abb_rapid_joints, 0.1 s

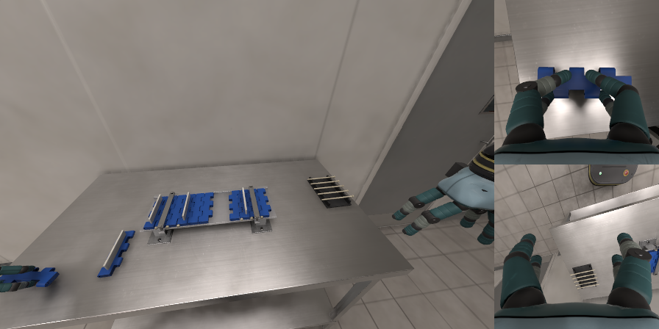R joints 111 75 -86 109 -76 112 127, 403 -348 278, 0 0 -100, 0 100 0, 112, tips 19 -66 131, 19 66 131, -19 66 131, -19 -66 131. L joints 122 132 -113 87 -95 68 -125, 252 690 44, 45 6 -89, 14 -99 0, 18, tips 19 20 128, 19 -15 127, -19 -42 131, -19 42 131. Torso joints 754. Base. Camera 139 14 573, 82 12 -56, 14 -99 0
T_ROB_R: MoveAbsJ [111.4,75.0,-85.6,108.6,-76.1,111.7,126.5], vmax, fine, tool0;
T_ROB_R: g_MoveTo 111.7;
T_ROB_R: Set_thumb [18.6,-65.9,131.2];
T_ROB_R: Set_index [18.6,65.7,131.2];
T_ROB_R: Set_middle [-18.6,65.7,131.2];
T_ROB_R: Set_ring [-18.6,-65.7,131.2];
T_ROB_L: MoveAbsJ [122.0,131.5,-113.1,86.8,-95.3,68.3,-125.4], vmax, fine, tool0;
T_ROB_L: g_MoveTo 18.3;
T_ROB_L: Set_thumb [18.6,19.8,128.2];
T_ROB_L: Set_index [18.6,-14.7,127.0];
T_ROB_L: Set_middle [-18.6,-41.6,131.0];
T_ROB_L: Set_ring [-18.6,42.1,131.0];
Set_torso [754.1];
Set_base [0.0,0.0,0.0];

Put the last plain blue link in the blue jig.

T_ROB_R: MoveAbsJ [111.3,75.0,-85.6,108.6,-76.1,111.7,126.5], vmax, fine, tool0;
T_ROB_L: MoveAbsJ [121.9,131.4,-112.8,86.9,-95.2,68.6,-125.3], vmax, fine, tool0;
T_ROB_L: g_MoveTo 15.6;
T_ROB_L: Set_thumb [18.6,19.2,128.2];
T_ROB_L: Set_index [18.6,-12.7,127.0];
T_ROB_L: Set_middle [-18.6,-15.9,126.9];
T_ROB_L: Set_ring [-18.6,16.3,127.1];
Set_base [-0.2,0.0,0.0];
